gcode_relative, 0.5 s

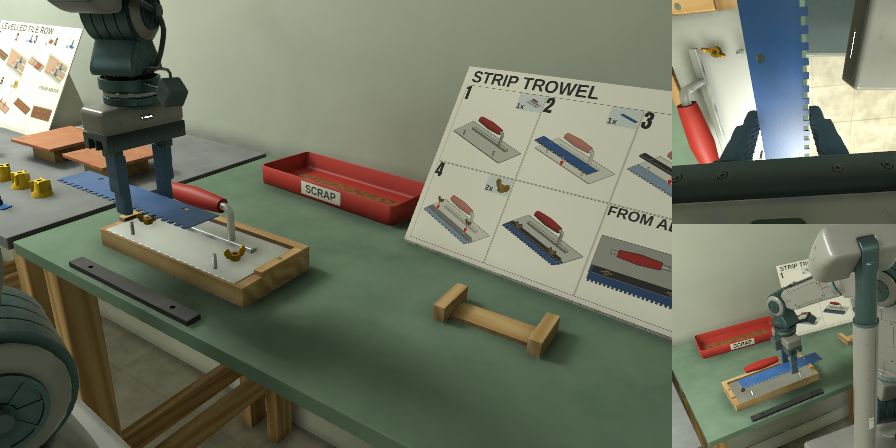R 317 187 136, 0 0 -100, -100 -8 0, 50. Base. Camera -32 -436 396, 69 60 -40, 66 -75 1

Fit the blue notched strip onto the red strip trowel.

G91 G1 X35.5 Y3.0 Z-66.7 A0.2 B-0.1 C0.4 S40.2
